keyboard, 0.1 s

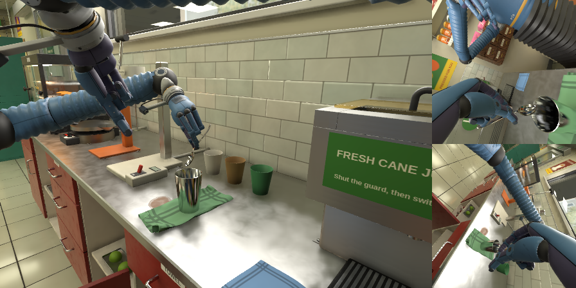R -160 91 436, 38 91 17, -41 0 91, 11, tips 17 24 144, 15 64 142, 6 34 82, -9 32 71. L -56 200 695, 43 90 -11, -30 25 92, 0, tips 16 -30 144, 16 -49 142, 6 -36 76, -9 -33 63. Camera 1301, 0 27 96, 100 -1 0

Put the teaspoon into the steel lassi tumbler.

R> x1 L> a1 f5
